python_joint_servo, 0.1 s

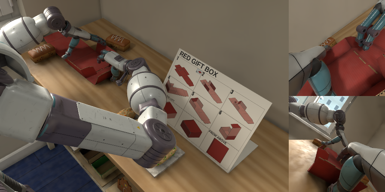R joints 52 30 -66 85 119 -34 -73, 642 105 51, 9 57 -82, 12 81 58, 87, tips 22 5 153, 30 112 155, 6 112 154. L joints 26 37 -19 105 36 -76 12, 654 288 54, -6 1 -100, -97 22 6, 119, tips 19 45 129, 38 -178 119, 7 -192 122. Torso joints 565. Base. Camera -119 -759 938, 56 46 -68, 64 -77 0
right.servo_j([0.909, 0.531, -1.154, 1.488, 2.071, -0.600, -1.278])
right.gripper.move(0.087)
right.move_thumb(0.022, 0.005, 0.153)
right.move_index(0.030, 0.112, 0.155)
right.move_middle(0.006, 0.112, 0.154)
left.servo_j([0.460, 0.650, -0.328, 1.833, 0.628, -1.318, 0.216])
left.gripper.move(0.119)
left.move_thumb(0.019, 0.045, 0.129)
left.move_index(0.038, -0.178, 0.119)
left.move_middle(0.007, -0.192, 0.122)
torso.move(0.565)
base.move(0.000, 0.000, 0.000)

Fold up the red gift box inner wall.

right.servo_j([0.909, 0.531, -1.154, 1.488, 2.071, -0.600, -1.279])
right.gripper.move(0.088)
right.move_thumb(0.021, 0.004, 0.153)
left.servo_j([0.487, 0.652, -0.336, 1.827, 0.654, -1.378, 0.220])
left.move_thumb(0.019, 0.045, 0.130)
left.move_index(0.037, -0.178, 0.119)
left.move_middle(0.006, -0.185, 0.131)
